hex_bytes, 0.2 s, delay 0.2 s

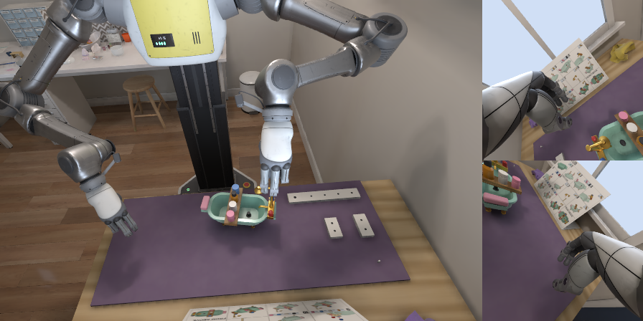R -382 660 388, 0 100 0, 62 0 -79, 39, tips 14 23 134, 26 78 135, 7 79 135, -11 44 71. L 43 470 381, 0 100 -3, 5 3 100, 33, tips 15 -26 134, 26 -75 136, 7 -75 135, -11 -43 71. Base. Camera 780, -4 72 69, 100 5 0

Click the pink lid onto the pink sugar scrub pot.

done
